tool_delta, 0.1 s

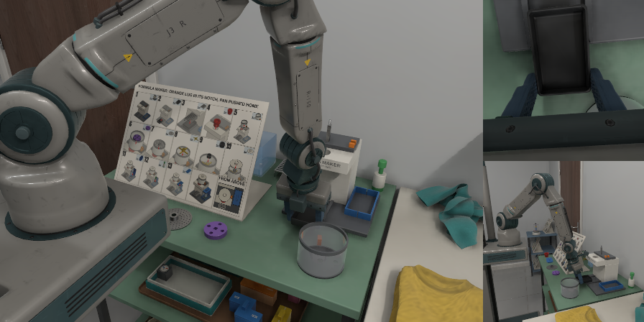R 148 548 730, 13 96 25, 89 0 -46, 59. Base. Camera 582, 0 47 88, 100 0 0

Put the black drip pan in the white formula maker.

R500500502500500500494 B500500500
